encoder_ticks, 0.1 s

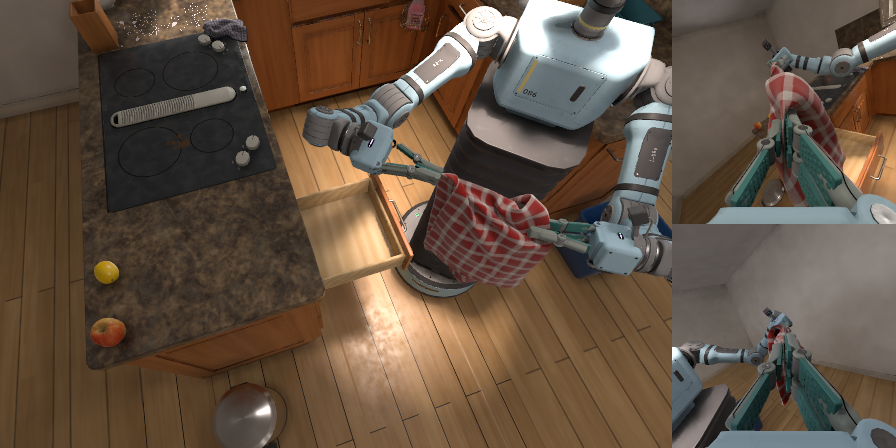R joints 71 24 50 108 -105 142, 510 -173 1415, 1 100 0, 95 -2 -32, 2. L joints 57 9 82 89 -93 114, 503 42 1363, 12 -98 -14, -91 -5 -42, 3. Torso joints 503. Camera 923 -159 1970, -39 -20 -90, -45 89 0
2859,2323,2618,3280,857,3667,2,2692,2153,2981,3056,993,3341,3,503

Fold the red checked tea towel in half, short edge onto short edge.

2811,2324,2633,3343,896,3731,0,2692,2153,2982,3056,993,3342,0,503
